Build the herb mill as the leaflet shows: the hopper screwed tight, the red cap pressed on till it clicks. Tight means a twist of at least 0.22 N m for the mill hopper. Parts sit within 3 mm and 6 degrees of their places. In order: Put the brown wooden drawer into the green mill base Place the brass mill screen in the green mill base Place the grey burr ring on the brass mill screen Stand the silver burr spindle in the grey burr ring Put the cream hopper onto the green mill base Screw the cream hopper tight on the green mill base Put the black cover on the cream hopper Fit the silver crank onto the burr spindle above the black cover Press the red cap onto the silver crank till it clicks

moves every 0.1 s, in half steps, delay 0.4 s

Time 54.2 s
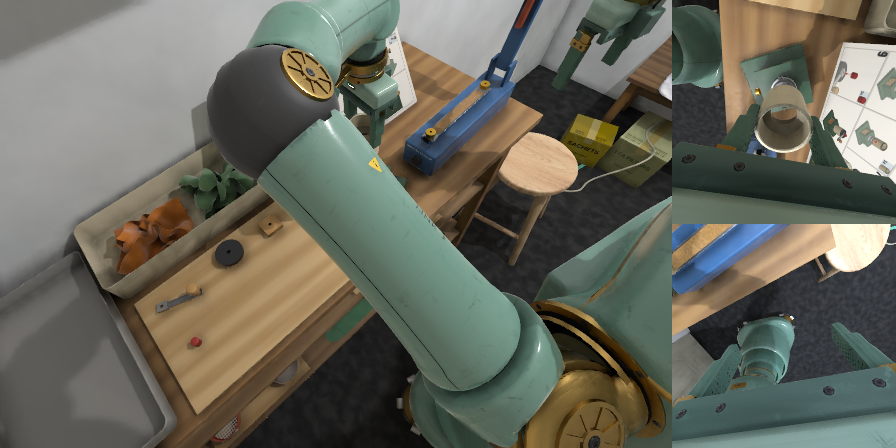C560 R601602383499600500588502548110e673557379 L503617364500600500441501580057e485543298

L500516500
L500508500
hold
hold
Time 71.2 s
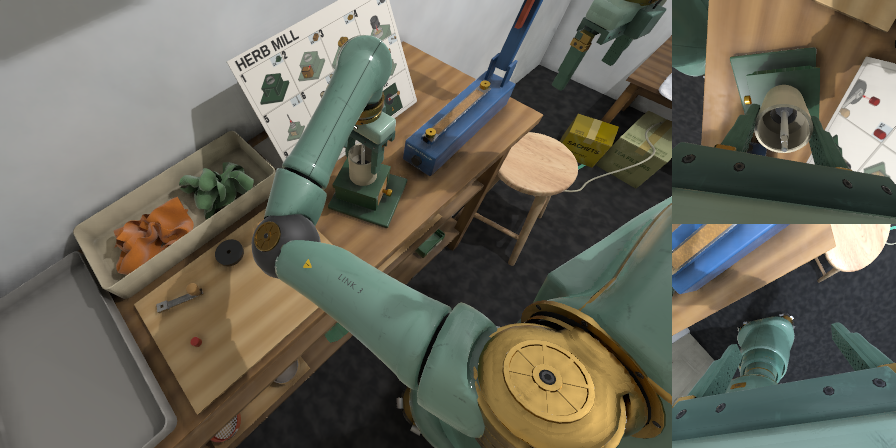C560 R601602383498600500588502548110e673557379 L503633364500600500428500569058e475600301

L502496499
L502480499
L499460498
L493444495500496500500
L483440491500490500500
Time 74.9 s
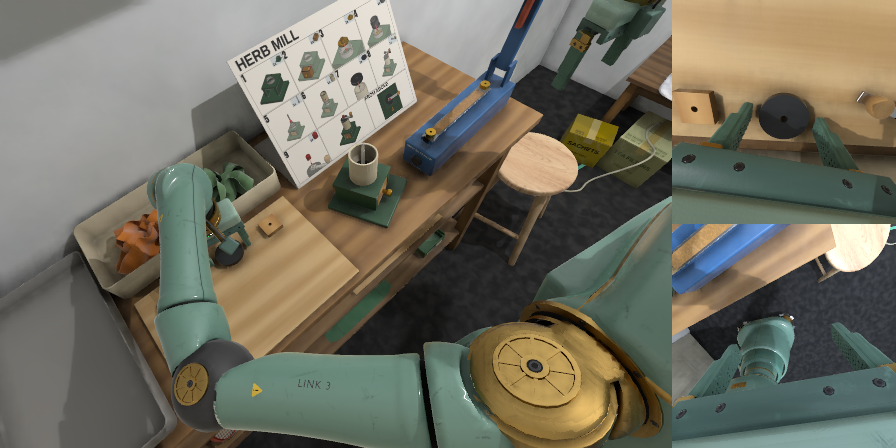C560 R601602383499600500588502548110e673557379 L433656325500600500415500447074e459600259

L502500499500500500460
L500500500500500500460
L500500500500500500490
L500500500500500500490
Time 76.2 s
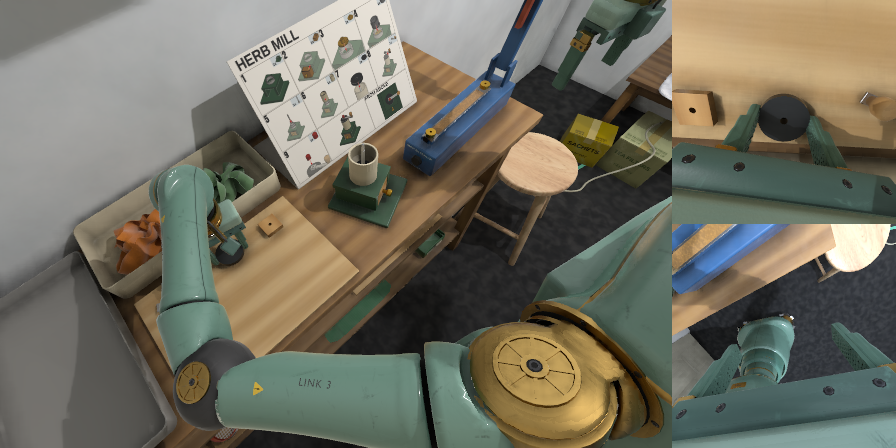C560 R601602383499600500588502548110e673557379 L433656325500600500415500447057e459601259

L573442540
L583446545
L586450548
L589452544
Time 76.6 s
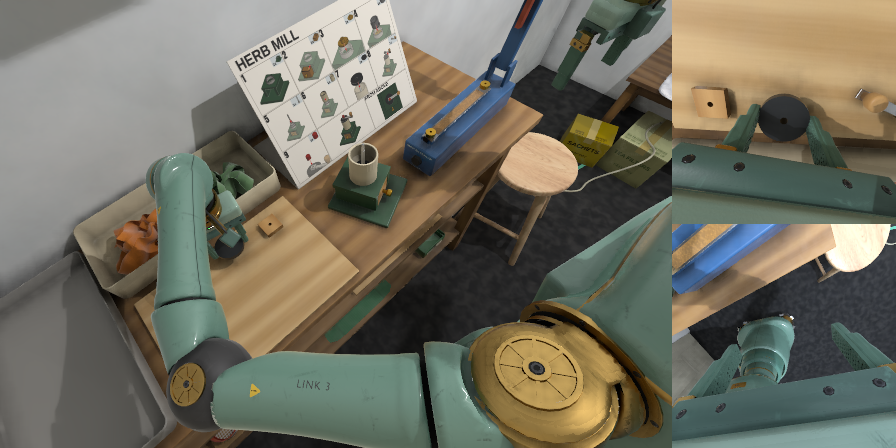C560 R601602383499600500588501548110e673557379 L439645329500600501415500447057e459597260

L589452544
L590452546
L590452546
L587452545
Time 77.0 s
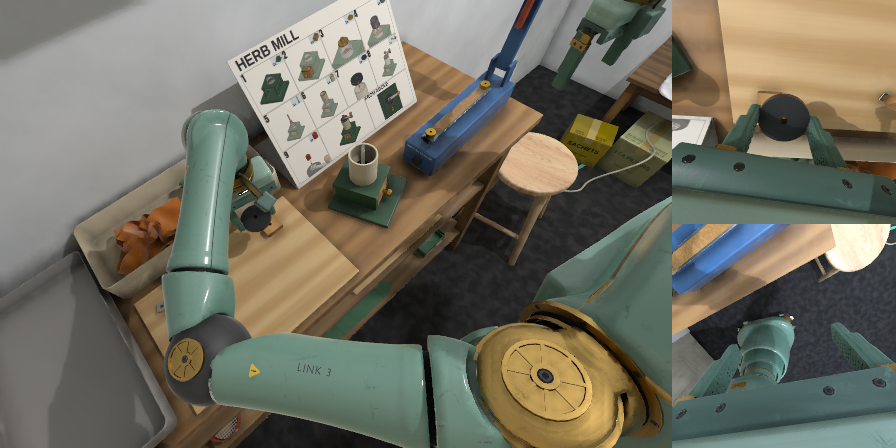C560 R601602383499600500588501548110e673557379 L455636338500600501415500447057e459592268

L585452546
L584452547
L583454545
L581456542
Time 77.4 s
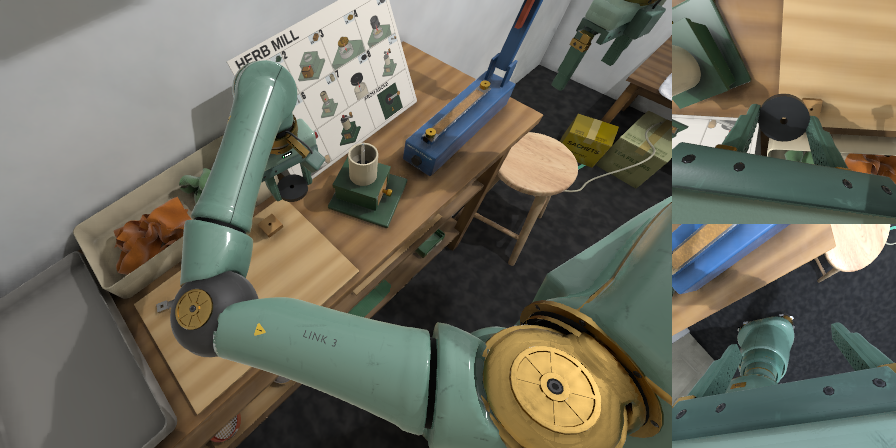C560 R601602383499600500588501548110e673557379 L474625347500600500415500447057e462586281

L572460535
L560470526
L539492517
L518512511
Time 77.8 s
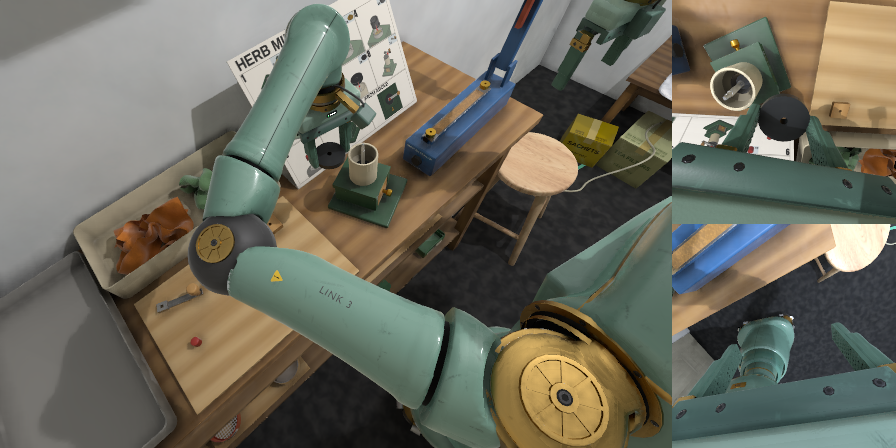C560 R601602383499600500588501548110e673557379 L493616358500600500415500447057e469577294

L506522506
L504522503
L502512499
hold
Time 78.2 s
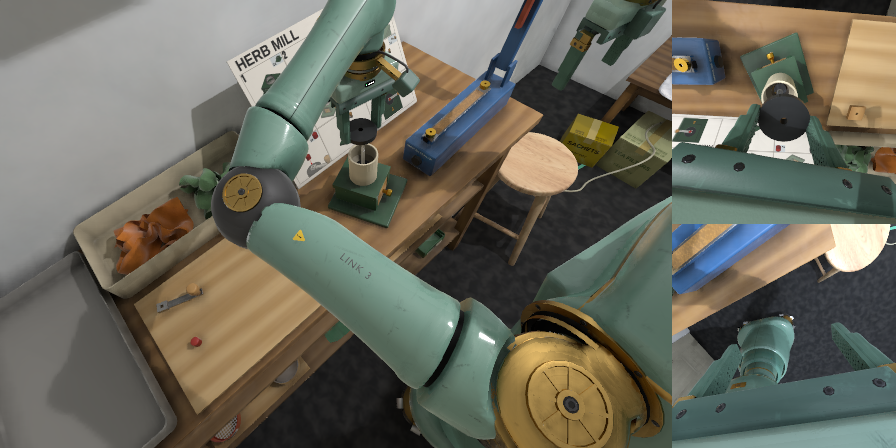C560 R601602383499600500588501548110e673557379 L504611363500600500415500447057e473574301

hold
hold
L500500500
hold
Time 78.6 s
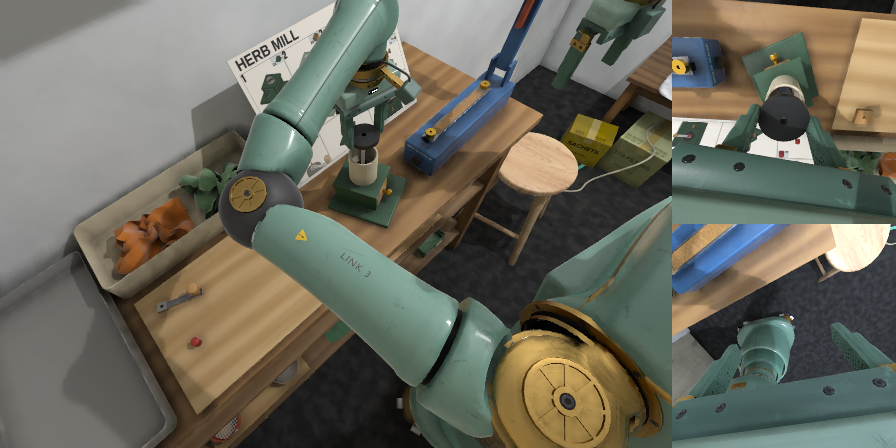C560 R601602383499600500588502548110e673557379 L504615364500600500415500447057e473577301

L497502499
L496504500
L497508499
L500510500
L500510500
L502508499
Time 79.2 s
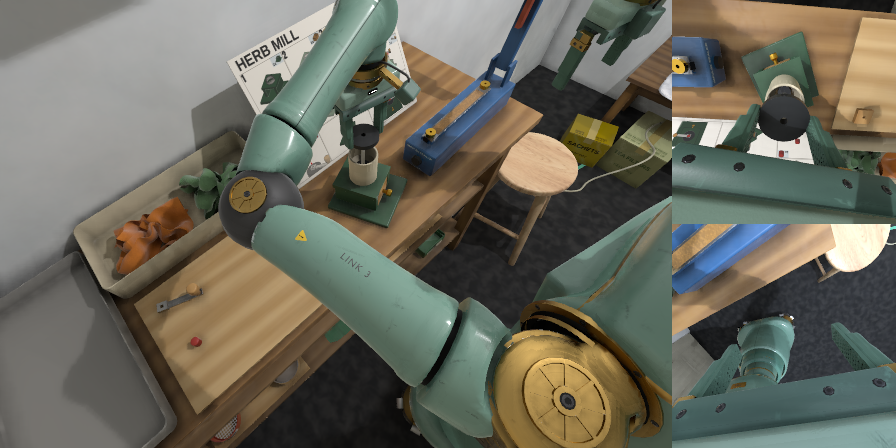C560 R601602383498600500588502548110e673557379 L504616364500600500415500447057e473577301

L502508499
L500510500
L500510500
L501510497
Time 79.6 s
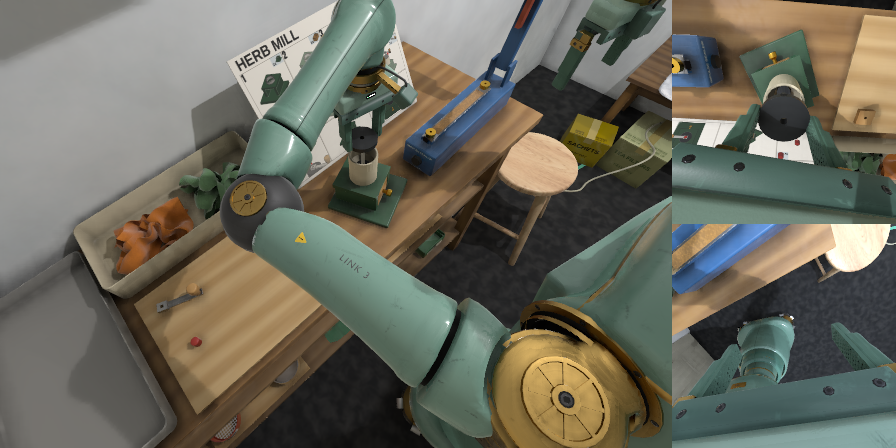C560 R601602383498600500588502548110e673557379 L504618364500600500415500447057e473579301

L501510497
L501510497
L502510499
L502510499
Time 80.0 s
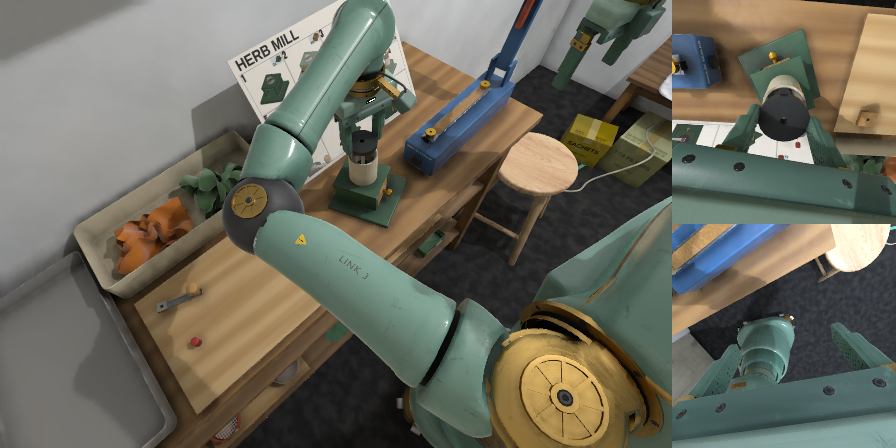C560 R601602383498600500588502548110e673557379 L504621364500600500415500447057e473581301

L502510499
L499510498
L499510498
L500508500
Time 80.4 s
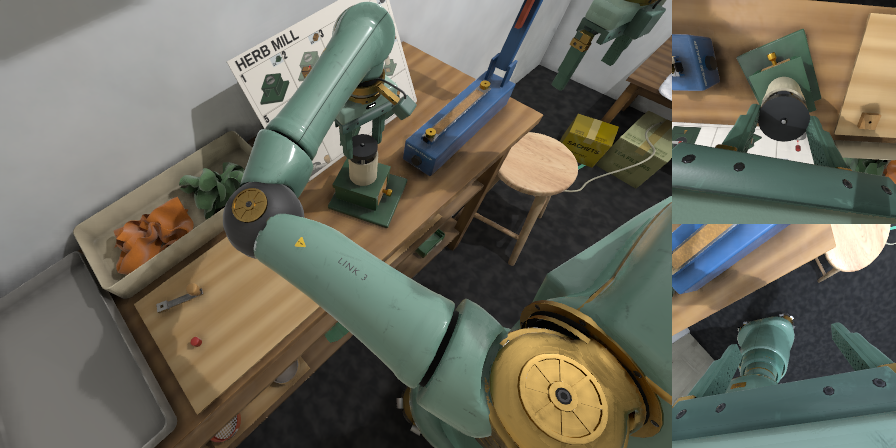C560 R601602383499600500588502548110e673557379 L504623364500600500415500447057e473582301

L500508500
hold
hold
hold
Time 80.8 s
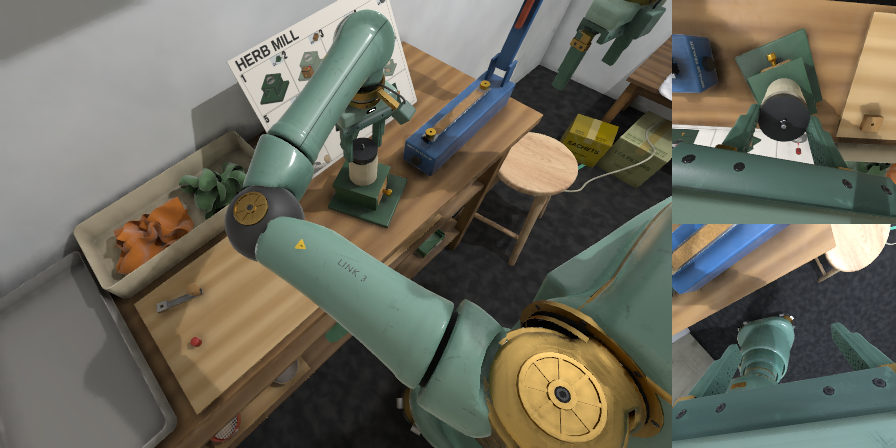C560 R601602383498600500588502548110e673557379 L504625364500600501415500447057e473584301

hold
L499498498501500502516
hold
hold
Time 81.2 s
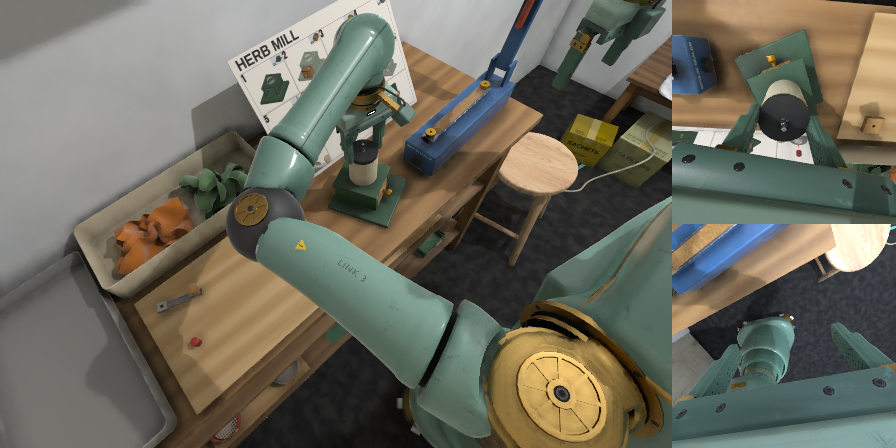C560 R601602383498600500588502548110e673557379 L504626364500600500415500447057e473584301

hold
L502496499
L501476497
L497454495
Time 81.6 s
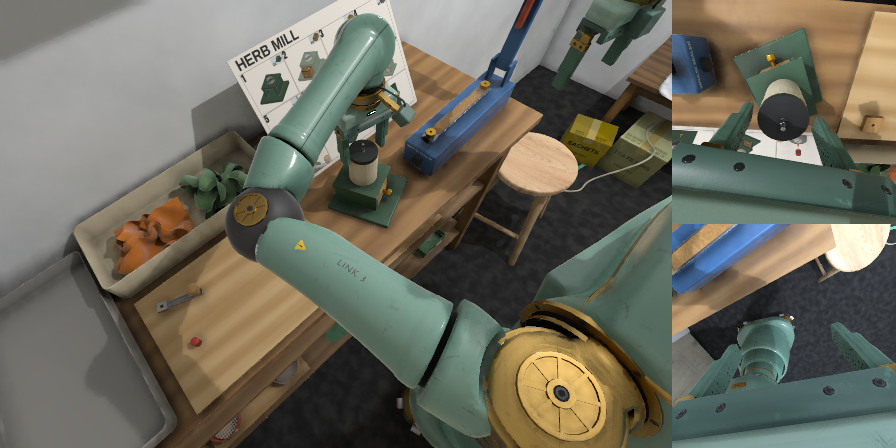C560 R601602383498600500588502548110e673557379 L504626364500600500415500447073e472584300

L478444485500492500500
L456448470500482500470
L431468454500472500500
L410492442500464500500
L400514437500460500500
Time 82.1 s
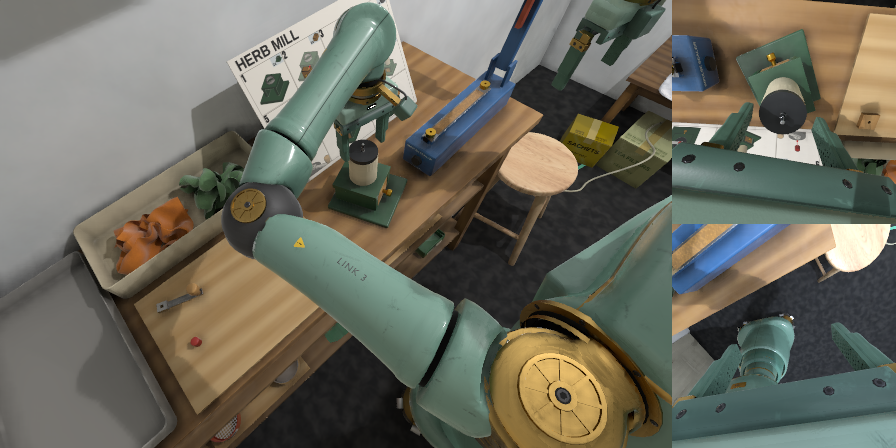C560 R601602383498600500588502548110e673557379 L503619363500600501416500446073e472578299

L398526433500460500500
L401534429500460500500
L400536428500460500500
L400534432500460500500
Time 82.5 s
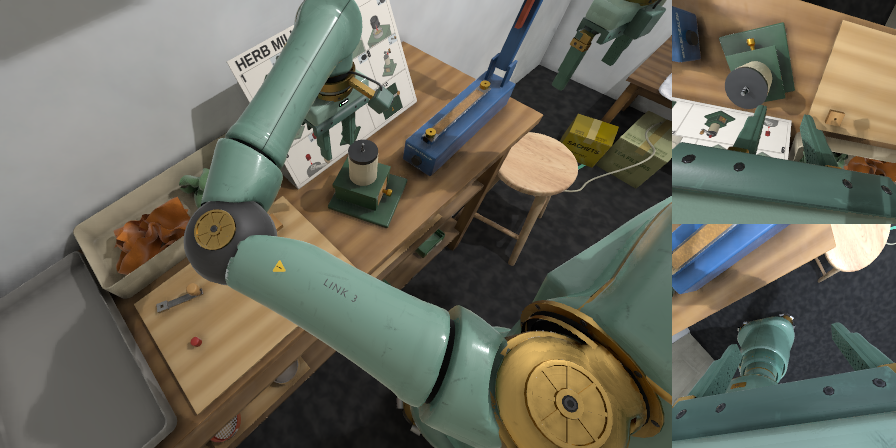C560 R601602383498600500588502548110e673557379 L487614353500600501430501428043e463576284

L399534435498460501500
L399532435498460501500
L399530430500458500500
L399532426500458500500
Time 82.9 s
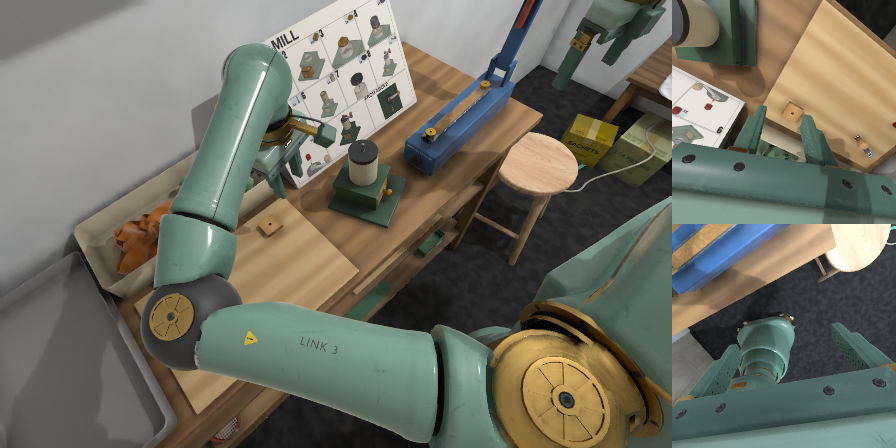C560 R601602383498600500588502548110e673557379 L465622338500600502455501411043e458581265

L398534424499460503500
L399536430499460503500
L400538437500460500500
L401536438500462500500
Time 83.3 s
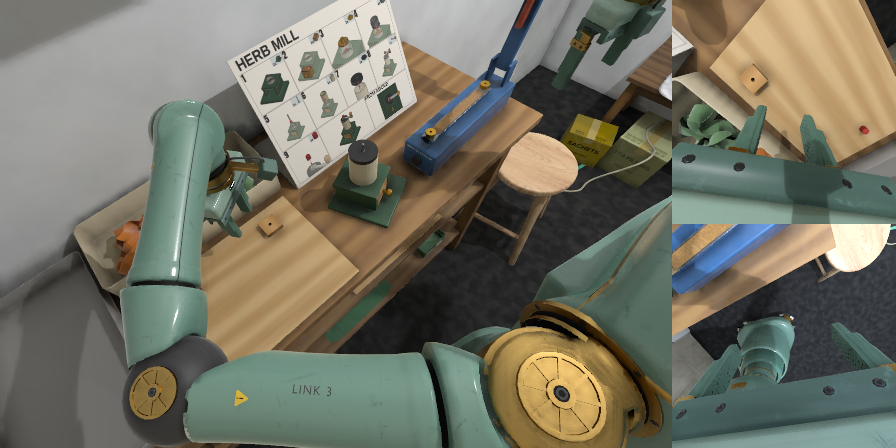C560 R601602383498600500588502548110e673557379 L443629323500600501485501401043e457584252

L405530441501464502500
L420526451499468503500
L438524463499476503500
L463520479501486502500
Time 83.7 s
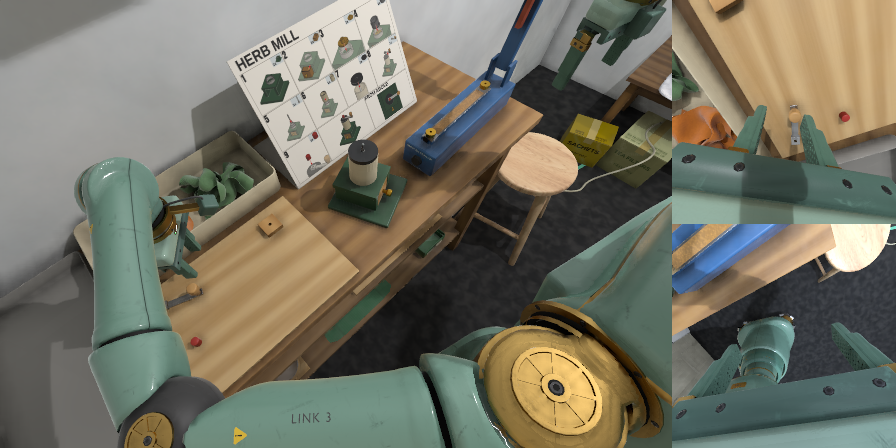C560 R601602383498600500588502548110e673557379 L418638307500600500519500402043e458587248

L483518491501494502500e499498507
L497510499
hold
hold
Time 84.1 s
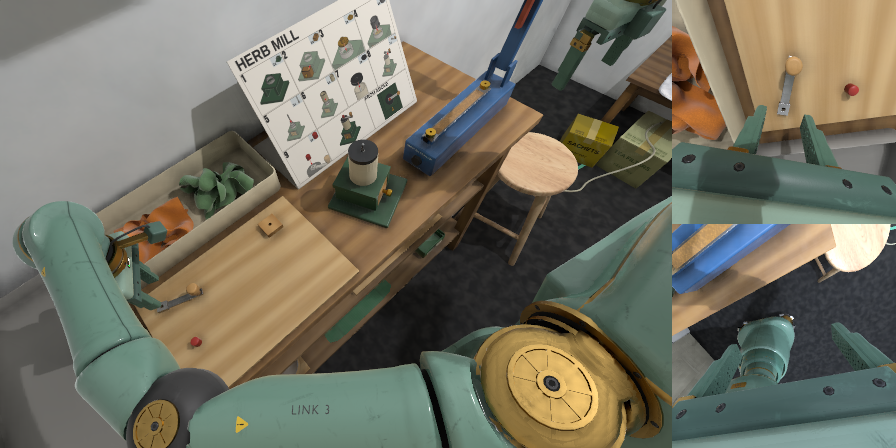C560 R601602383498600500588502548110e673557379 L404644298500600501537500407043e458589251

L500498500
L500502500500500500492
L501516502
L501532502
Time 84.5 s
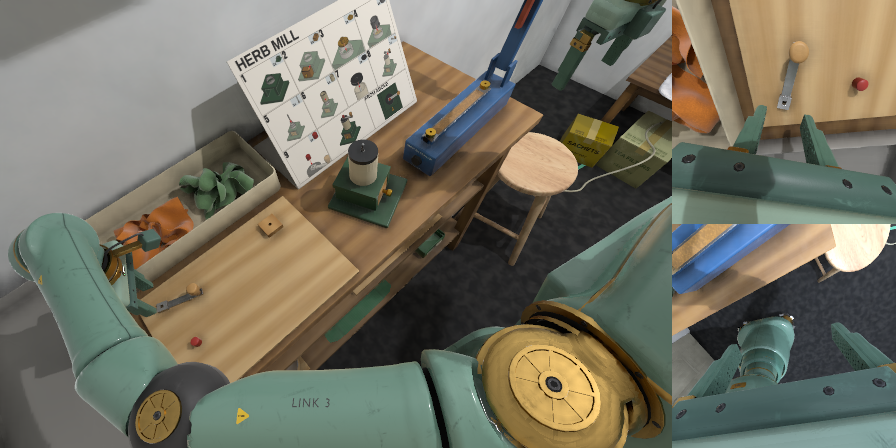C560 R601602383499600500588502548110e673557379 L403645298500600501538501407043e458588251

L500544500
L499546498
L501536497
L502522499
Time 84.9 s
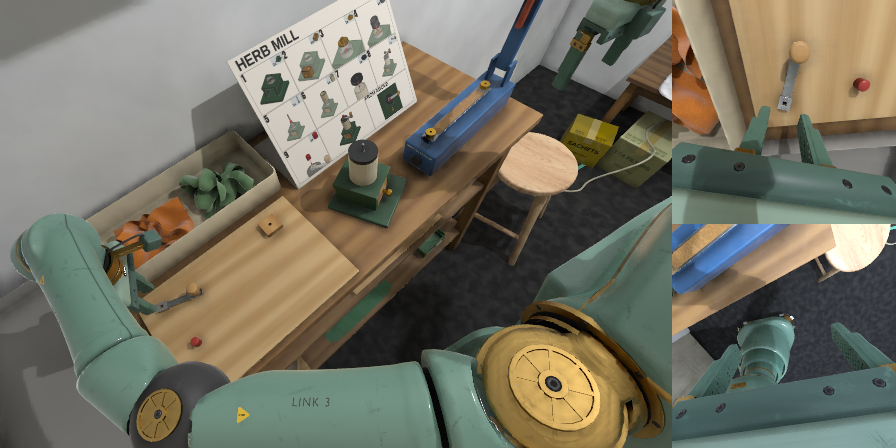C560 R601602383498600500588502548110e673557379 L403649299500600500538501407035e458590252

hold
hold
hold
L500500500500498500466
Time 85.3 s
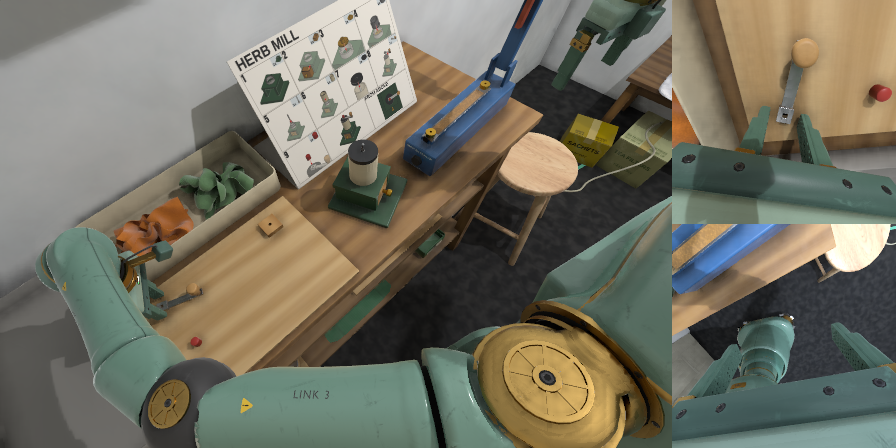C560 R601602383499600500588502548110e673557379 L403657298500600500538501407035e458593253

hold
hold
hold
hold
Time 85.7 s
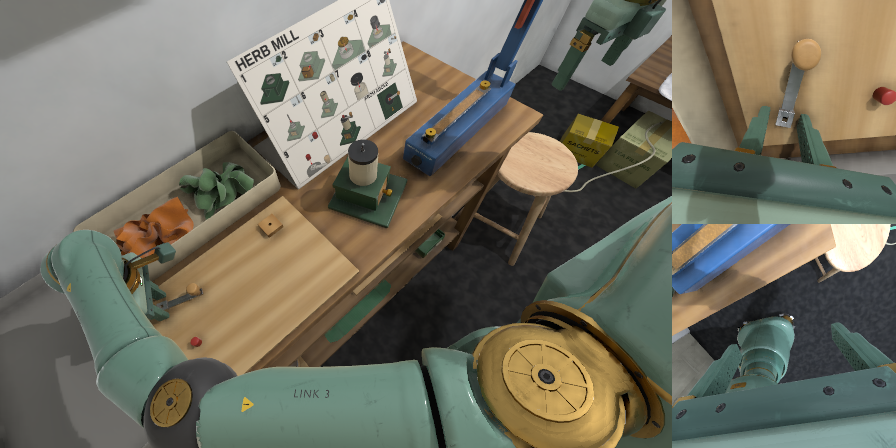C560 R601602383498600500588502548110e673557379 L403657299500600501538501407034e458593253

hold
L504480500
L512458505499498503500
L537448521498494501500
L563446538500488500500
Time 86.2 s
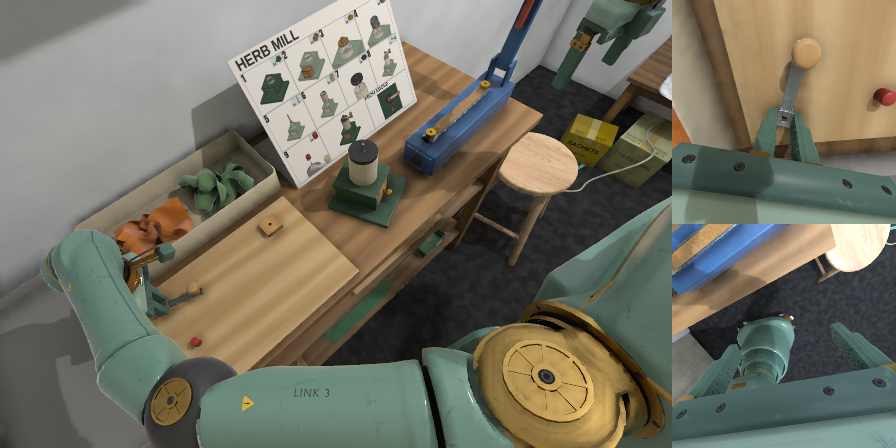C560 R601602383499600500588502548110e673557379 L403658299500600500538501408017e458593253

L585450553501482497500
L599454562501480497500
L601458562499480498500
L601462562501480497500
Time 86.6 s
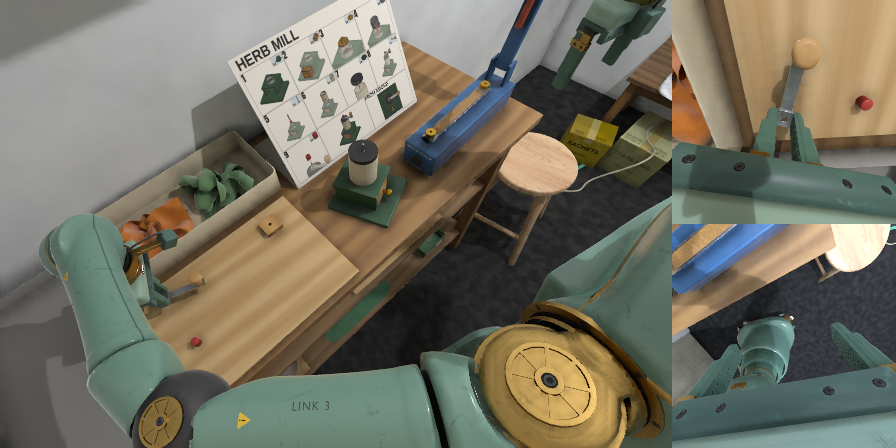C560 R601602383499600500588501548110e673557379 L411648303498600500543501410017e458589248

L601462565501478497500e497480531
L601462570501478497500
L601460570499480498500
L600458568499480498500
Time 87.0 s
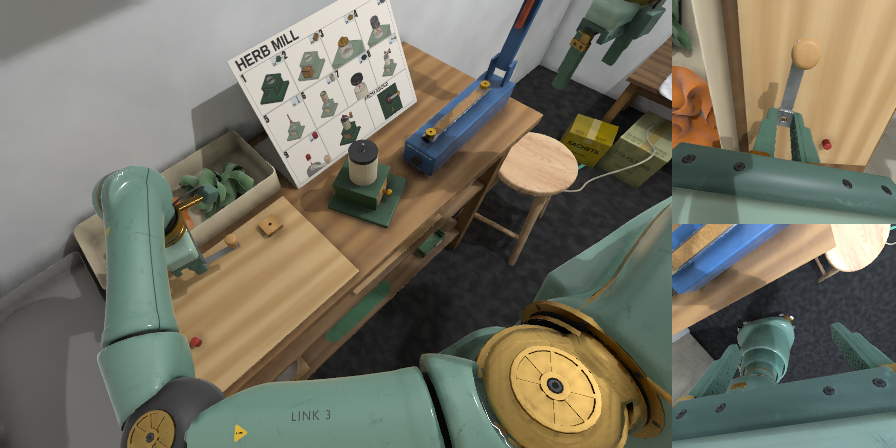C560 R601602383499600500588501548110e673557379 L432639317498600500556501417017e458586249

L599458566501478497500
L600462563501480497500
L599460562500480500500
L600458563500480500500
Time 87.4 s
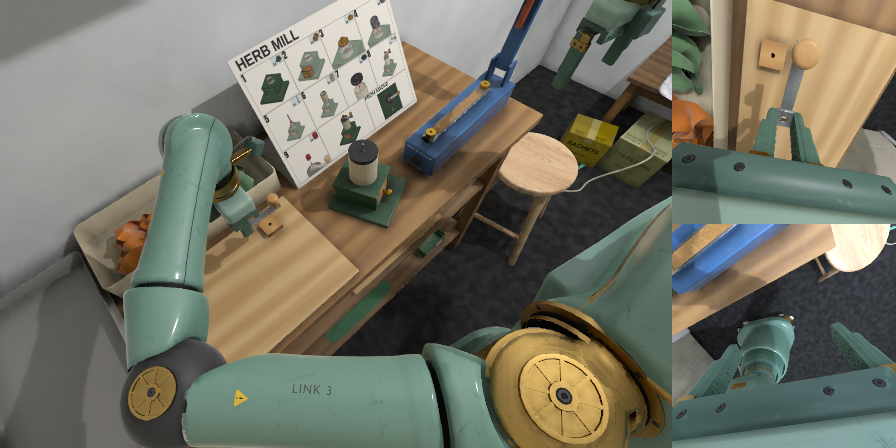C560 R601602383499600500588501548110e673557379 L453630331498600500569501427017e458582259

L600458563502480499500
L599458562502478499500
L594460557501480497500
L589466553501482497500
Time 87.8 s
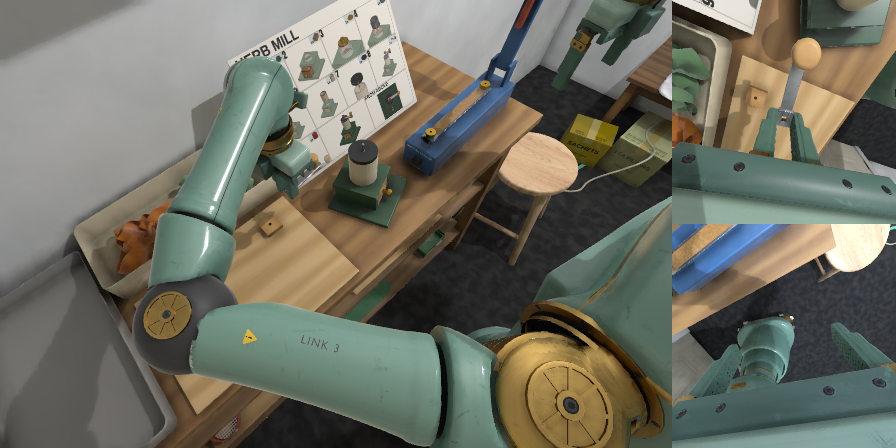C560 R601602383499600500588501548110e673557379 L475622345498600499579501439017e461575275

L576472547502484499500
L558482538502488499500
L537502525502492499500
L519518514
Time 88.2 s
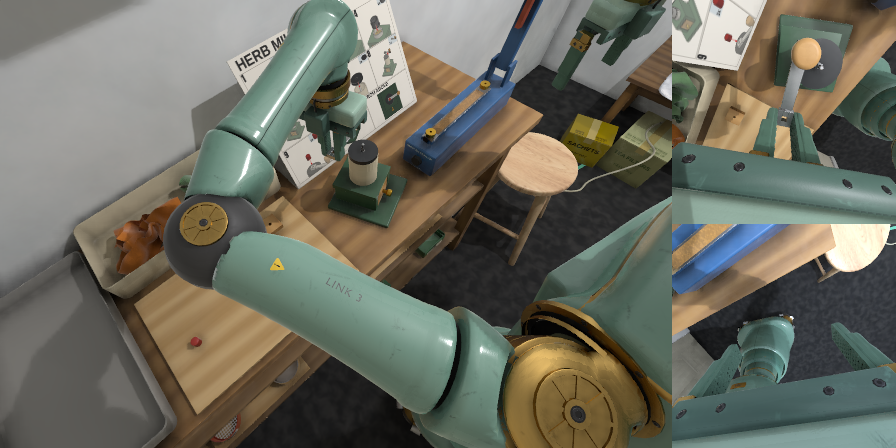C560 R601602383499600500588501548110e673557379 L495614358499600499588500452017e469566291

L508524507
L502522503
L501512502500500500500
hold
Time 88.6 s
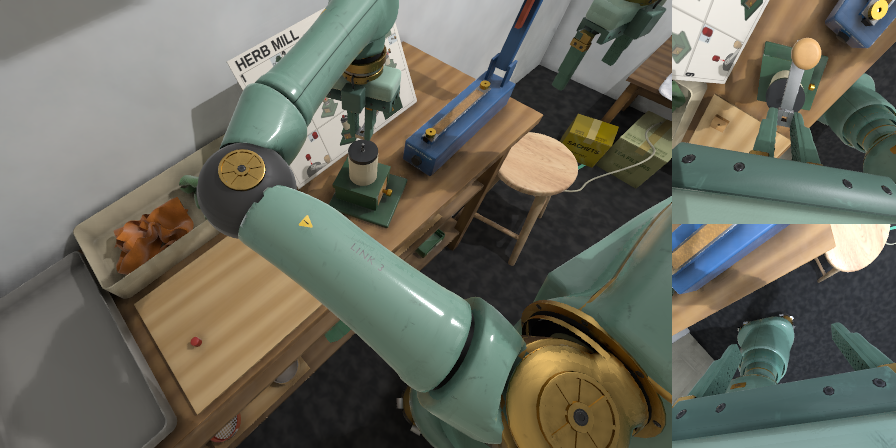C560 R601602383499600500588501548110e673557379 L504614365499600500591501458017e474564298

hold
L501498497
hold
L496500497502498499500
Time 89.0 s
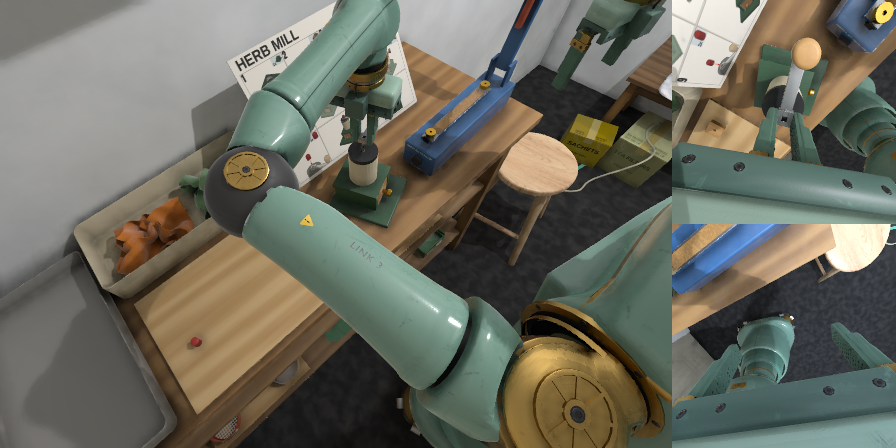C560 R601602383498600500588502548110e673557379 L505617365499600500591501458017e474566299

L495504496502496499500
L498508497
L499510498
L500510500
L500510500
L502510499
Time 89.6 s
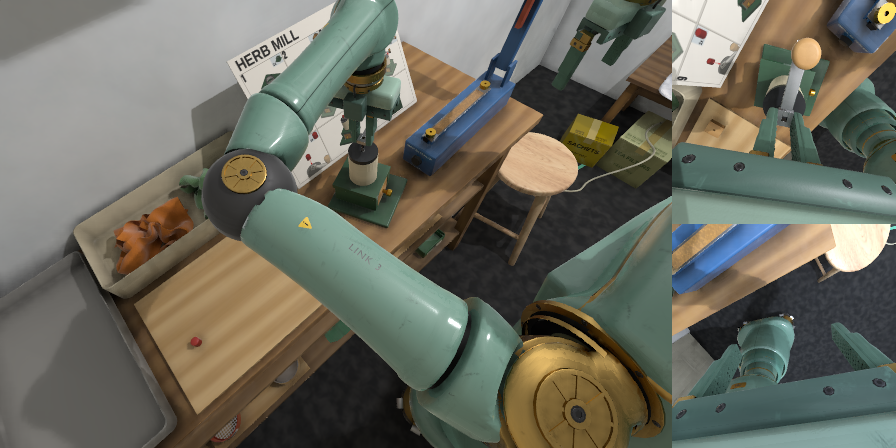C560 R601602383499600500588502548110e673557379 L504618365500600500591500459017e473567298

L502510499
L502510499
L499510498
L499508498
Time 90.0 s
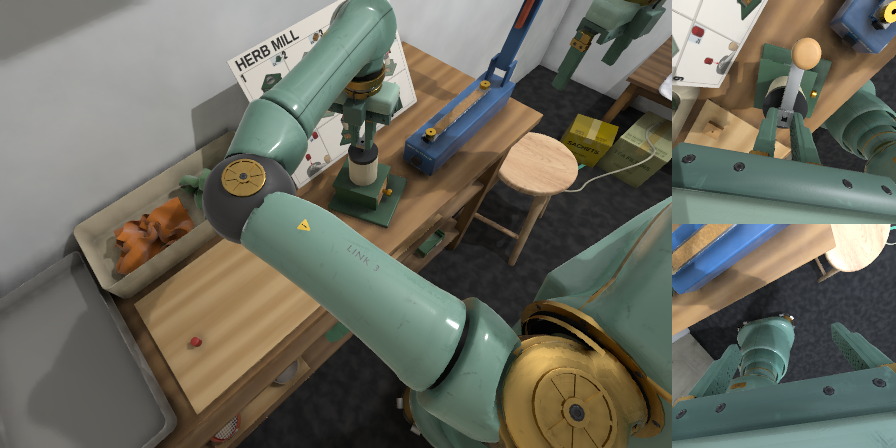C560 R601602383498600500588502548110e673557379 L504620365500600500591500459017e473569298

L500508500
hold
hold
hold
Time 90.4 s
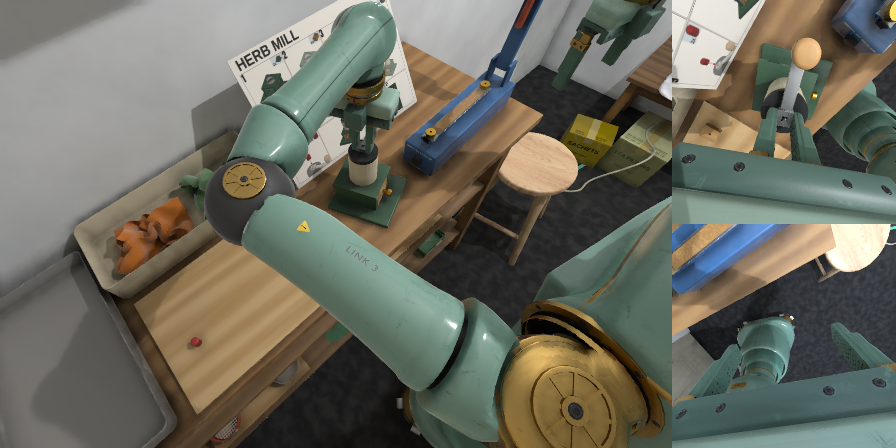C560 R601602383498600500588502548110e673557379 L504623365500600500591500459017e473570298

L500502500500500500515
hold
hold
hold
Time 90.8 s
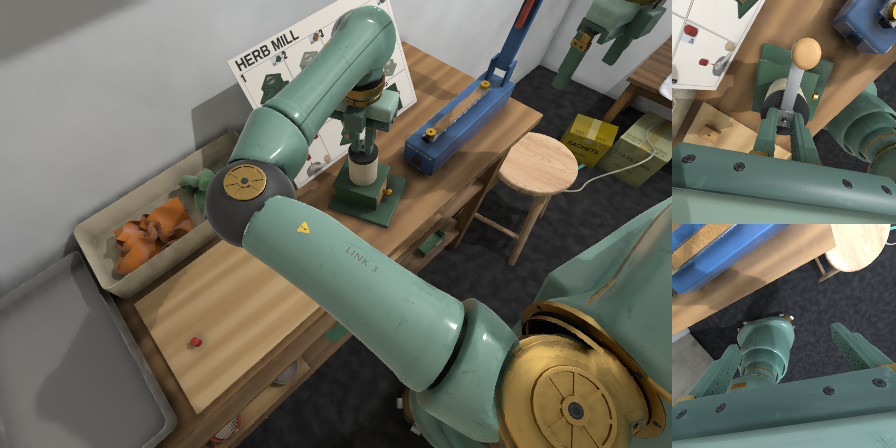C560 R601602383498600500588502548110e673557379 L504623365500600500591500459017e473570299

L503488496
L503468496
L495456491
L481456478
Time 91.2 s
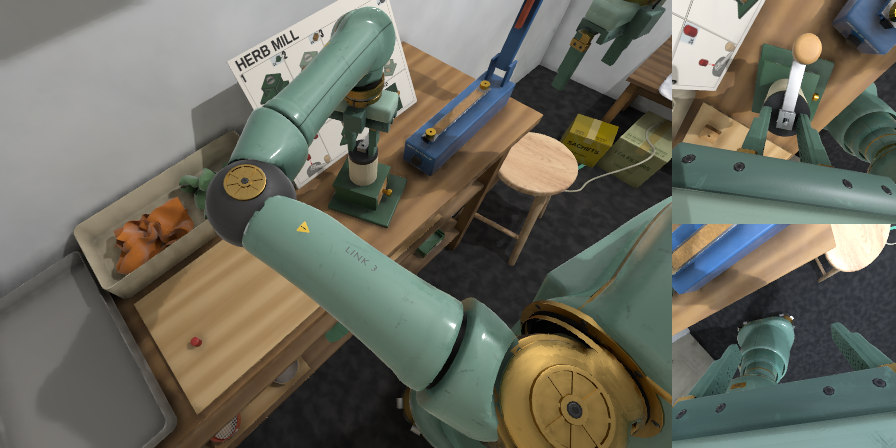C560 R601602383499600500588502548110e673557379 L504624365500600500591500459032e473571299

L460474458498500501508
L438498438
L424518426500500500500
L419530417
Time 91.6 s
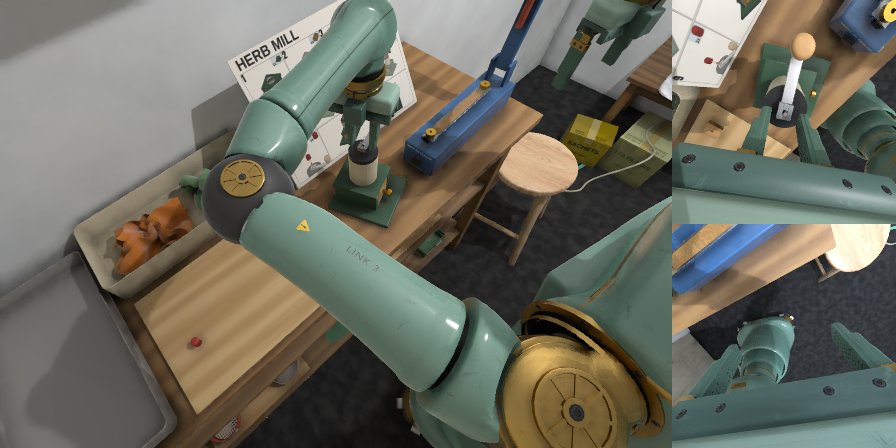C560 R601602383498600500588502548110e673557379 L503617364500600500591501459032e472566296

L417534413
L417534413
L415532414
L415532414
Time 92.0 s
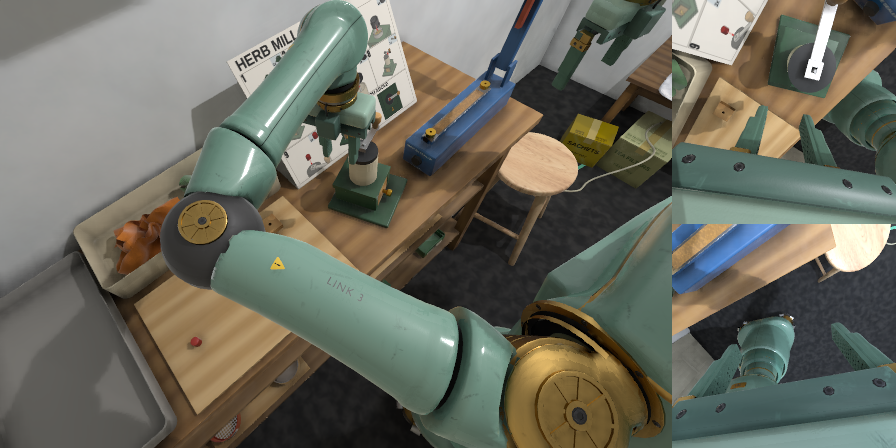C560 R601602383498600499588502548110e673557379 L489618350499600501591501459040e463569279

L417532413
L418534411
L418536411
L421538411
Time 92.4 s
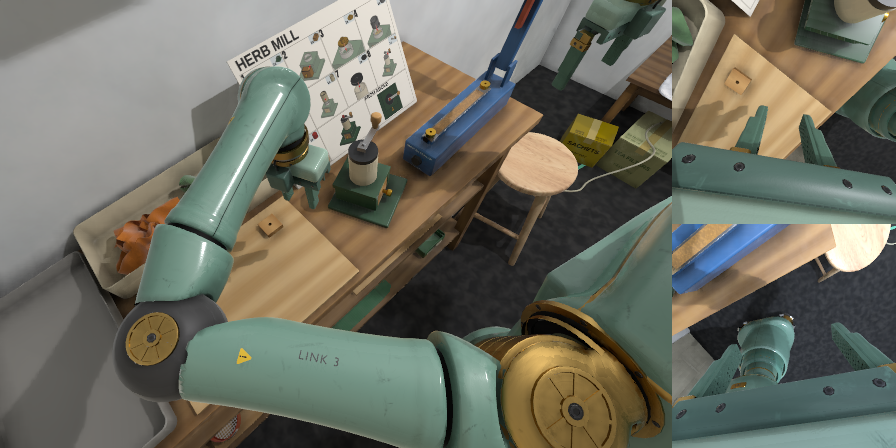C560 R601602383498600499588502548110e673557379 L469626330500600501591501459040e458577257

L422538413
L422538413
L422538413
L424536417
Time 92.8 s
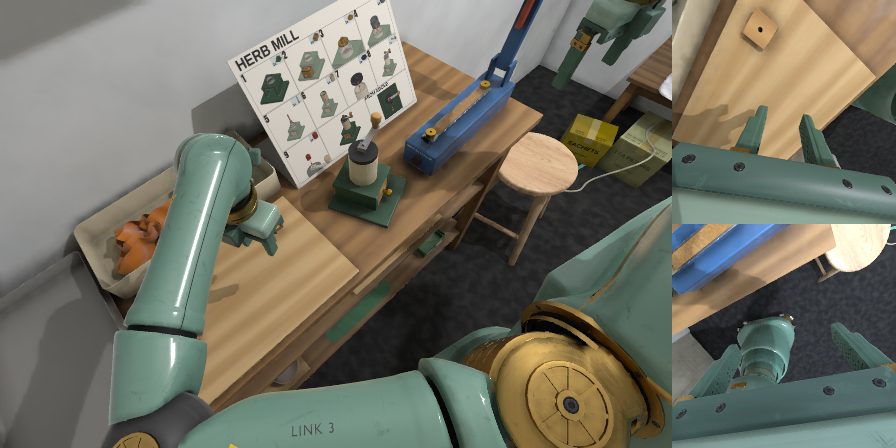C560 R601602383498600500588502548110e673557379 L453633313500600500591500459040e459582238

L434530427
L445524439
L462518457
L480518477
